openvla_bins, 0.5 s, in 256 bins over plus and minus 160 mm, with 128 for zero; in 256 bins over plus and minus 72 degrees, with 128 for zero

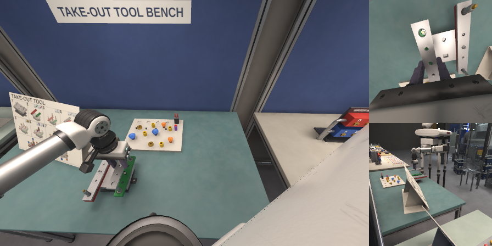R -247 160 531, 0 72 70, -100 -2 2, 31. Base. Camera 628, 0 -72 -70

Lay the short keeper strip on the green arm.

128 140 139 128 128 128 0 128 128 128
